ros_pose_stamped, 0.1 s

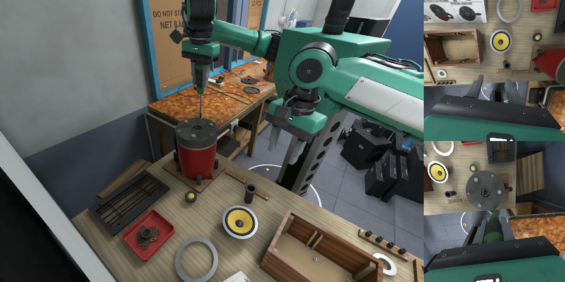R 572 -56 366, 1 0 -100, 50 -86 0, 29. L 505 284 297, 0 0 -100, 20 -98 0, 50. Base. Camera 837 516 602, -39 -69 -61, -88 46 4
right_pose: {position: {x: 0.5715, y: -0.0564, z: 0.3664}, orientation: {x: 0.965, y: 0.262, z: 0.004, w: 0.001}}
right_gripper: {position: 0.0290}
left_pose: {position: {x: 0.5053, y: 0.2836, z: 0.2970}, orientation: {x: -0.995, y: -0.100, z: -0.001, w: 0.000}}
left_gripper: {position: 0.0502}
base: {forward: 0.0000, left: 0.0000, turn_left: 0.000}

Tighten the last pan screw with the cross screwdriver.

right_pose: {position: {x: 0.5723, y: -0.0568, z: 0.3626}, orientation: {x: 0.997, y: 0.073, z: 0.003, w: -0.002}}
right_gripper: {position: 0.0000}
left_pose: {position: {x: 0.5055, y: 0.2836, z: 0.2970}, orientation: {x: -0.995, y: -0.100, z: 0.000, w: 0.000}}
